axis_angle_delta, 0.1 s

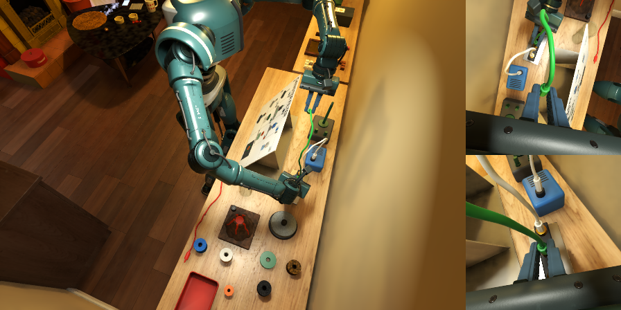R 501 -267 88, 15 69 -70, 97 -22 -2, 13. L 460 -131 345, -1 -28 -96, -100 0 0, 13. Base. Camera 433 -781 996, -20 49 -85, 93 36 -1

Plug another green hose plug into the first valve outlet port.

right position: 0.1 0.1 0.0; gripper: 0.7
left position: 0.0 0.0 0.0; rotation: -0.95 -0.26 -0.18 0.1; gripper: 0.0
